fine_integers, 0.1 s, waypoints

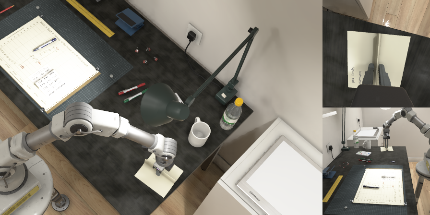R 462 -378 26, 0 0 -100, -99 -14 0, 10. Camera -82 -651 1674, 40 25 -88, 69 -71 11
46162,-37826,2627,-23757,20538,17,1039

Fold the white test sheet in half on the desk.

46099,-37843,3283,-23896,20485,-2,639
